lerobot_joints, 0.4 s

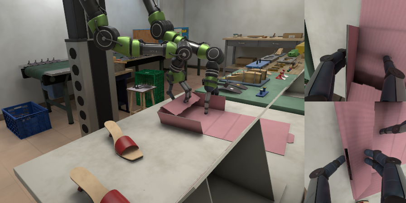R joints -33 15 70 14 -107 34, 466 34 869, 25 0 -97, 97 1 25, 44, tips 0 -31 144, 12 30 146, -12 30 145. L joints -6 22 53 27 -74 89, 580 157 833, 1 24 -97, 0 -97 -24, 74, tips 0 78 144, 12 -13 147, -12 -13 146. Torso joints 779. Base. Camera 924 -817 1213, -56 76 -34, 81 58 -4
{"right_j1.pos": -32.6, "right_j2.pos": 15.4, "right_j3.pos": 69.6, "right_j4.pos": 14.0, "right_j5.pos": -106.7, "right_j6.pos": 33.6, "right_grip.pos": 35, "right_thumb_x.pos": 0.0, "right_thumb_y.pos": -31.4, "right_thumb_z.pos": 144.4, "right_index_x.pos": 11.5, "right_index_y.pos": 29.6, "right_index_z.pos": 145.6, "right_middle_x.pos": -11.5, "right_middle_y.pos": 29.5, "right_middle_z.pos": 145.4, "left_j1.pos": -5.6, "left_j2.pos": 22.4, "left_j3.pos": 53.1, "left_j4.pos": 27.0, "left_j5.pos": -74.1, "left_j6.pos": 88.5, "left_grip.pos": 59, "left_thumb_x.pos": 0.0, "left_thumb_y.pos": 78.1, "left_thumb_z.pos": 144.3, "left_index_x.pos": 11.5, "left_index_y.pos": -13.2, "left_index_z.pos": 146.9, "left_middle_x.pos": -11.5, "left_middle_y.pos": -13.0, "left_middle_z.pos": 146.2, "t1.pos": 779.2, "forward.pos": 0.0, "left.pos": 0.0, "turn_left.pos": 0.0}

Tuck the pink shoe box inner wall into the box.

{"right_j1.pos": -31.9, "right_j2.pos": 17.3, "right_j3.pos": 65.1, "right_j4.pos": 14.8, "right_j5.pos": -106.3, "right_j6.pos": 32.6, "right_grip.pos": 38, "right_thumb_x.pos": 0.0, "right_thumb_y.pos": -33.6, "right_thumb_z.pos": 145.0, "right_index_x.pos": 11.5, "right_index_y.pos": 32.6, "right_index_z.pos": 146.6, "right_middle_x.pos": -11.5, "right_middle_y.pos": 32.1, "right_middle_z.pos": 146.1, "left_j1.pos": -6.2, "left_j2.pos": 22.8, "left_j3.pos": 51.8, "left_j4.pos": 25.6, "left_j5.pos": -73.6, "left_j6.pos": 88.7, "left_grip.pos": 57, "left_thumb_x.pos": 0.0, "left_thumb_y.pos": 74.3, "left_thumb_z.pos": 145.7, "left_index_x.pos": 11.5, "left_index_y.pos": -13.6, "left_index_z.pos": 146.4, "left_middle_x.pos": -11.5, "left_middle_y.pos": -13.2, "left_middle_z.pos": 146.2, "t1.pos": 778.4, "forward.pos": 0.1, "left.pos": 0.0, "turn_left.pos": 0.0}
